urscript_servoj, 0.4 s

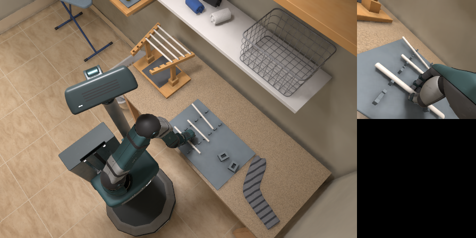R joints -87 37 133 -27 0, 72 446 35, 0 0 -100, 6 100 0, 8, tips 15 35 124, 22 56 126, 4 58 125. Torso joints 713. Base. Camera 466 78 1531, -32 25 -91, 66 75 -3
servoj([-1.5106, 0.6402, 2.3248, -0.4701, 0.0027])
rq_move(235)
set_thumb([0.015, 0.035, 0.124])
set_index([0.022, 0.056, 0.126])
set_middle([0.004, 0.058, 0.125])
set_torso([0.713])
set_base([0.000, 0.000, 0.0000])

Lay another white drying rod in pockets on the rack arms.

servoj([-1.5129, 0.6065, 2.3341, -0.4457, 0.0042])
rq_move(255)
set_thumb([0.016, 0.043, 0.122])
set_index([0.021, 0.049, 0.124])
set_middle([0.004, 0.057, 0.124])
